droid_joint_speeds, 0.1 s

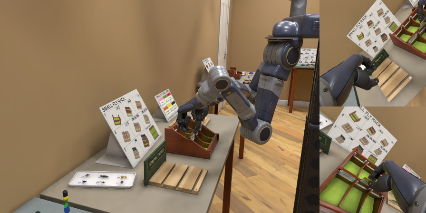R joints 1 28 -70 99 -19 -90 67, 430 61 145, 19 0 -98, 98 1 19, 0, tips 15 40 124, 23 52 126, 6 52 125, -10 42 56, -22 42 51. L joints 46 21 5 113 34 -112 -46, 376 393 220, 0 0 -100, -97 24 0, 24, tips 15 -27 124, 23 -66 126, 7 -66 125, -10 -40 66, -22 -39 59. Torso joints 722. Base. Camera 112 1344 576, 37 -89 -26, -93 -38 0

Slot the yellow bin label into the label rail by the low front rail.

[0.05, -0.10, -0.08, -0.01, -0.16, 0.10, 0.07, 1.00, 0.000, 0.000, 0.000, 0.000, 0.000, 0.000, 0.000, 0.000, 0.000, 0.000, 0.000, 0.000, 0.000, 0.000, 0.000, 0.00, 0.00, 0.00, 0.01, 0.00, 0.00, 0.00, 0.75, 0.000, 0.000, 0.000, 0.000, 0.000, 0.000, 0.000, 0.000, 0.000, 0.000, 0.000, 0.000, 0.000, 0.000, 0.000, -0.001, 0.000, 0.000, 0.00]
